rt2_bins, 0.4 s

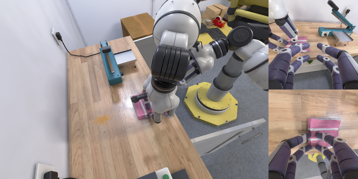R 905 -65 888, -5 -15 -99, -35 -92 16, 14, tips 29 -20 234, 29 20 235, -29 20 235, -29 -19 234. L 753 -152 948, 73 -49 -48, -51 -85 10, 28, tips 29 27 234, 29 -27 235, -29 -27 234, -29 27 235. Camera 1152 144 1469, -34 -51 -79, -76 64 -8

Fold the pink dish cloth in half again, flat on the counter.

0 127 127 126 150 120 128 237 128 128 128 128 128 128 128 128 128 128 128 128 128 128 128 128 128 128 219 128 128 128 128 128 128 128 128 128 128 128 128
